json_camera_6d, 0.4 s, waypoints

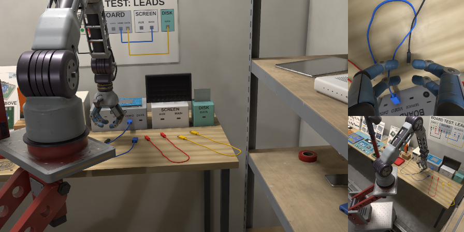R -260 41 1633, 3 94 33, -96 -6 27, 24, tips 19 -21 131, 18 19 130, -18 19 130, -18 -19 130. Base. Camera 1437, -3 -94 -33
{"arm": {"position": [-0.260, 0.041, 1.633], "rotation": [-0.276, 0.323, -0.905, -0.961, -0.064, 0.270], "gripper": 0.024, "thumb": [0.019, -0.021, 0.131], "index": [0.018, 0.019, 0.130], "middle": [-0.018, 0.019, 0.130], "ring": [-0.018, -0.019, 0.130]}, "base": [0.000, 0.000, 0.000]}

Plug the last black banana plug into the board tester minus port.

{"arm": {"position": [-0.280, 0.058, 1.612], "rotation": [-0.367, 0.316, -0.875, -0.930, -0.095, 0.355], "gripper": 0.023, "thumb": [0.019, -0.020, 0.131], "index": [0.018, 0.020, 0.130], "middle": [-0.018, 0.019, 0.131], "ring": [-0.018, -0.019, 0.131]}, "base": [0.000, 0.000, 0.000]}
